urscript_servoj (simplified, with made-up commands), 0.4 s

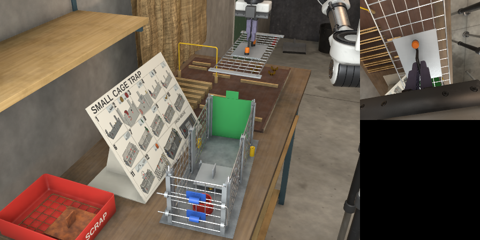R joints 76 113 -56 118 -52 105 -36, 567 -44 289, 0 1 -100, -100 -1 0, 4. Torso joints 575. Base. Camera 265 1237 732, 35 -78 -51, -92 -40 -2
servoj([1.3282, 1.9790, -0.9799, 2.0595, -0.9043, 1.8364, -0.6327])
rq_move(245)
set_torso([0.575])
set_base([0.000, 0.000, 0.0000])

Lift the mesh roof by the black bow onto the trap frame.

servoj([1.1737, 2.0362, -0.9897, 2.0756, -0.8633, 1.7817, -0.4764])
rq_move(255)
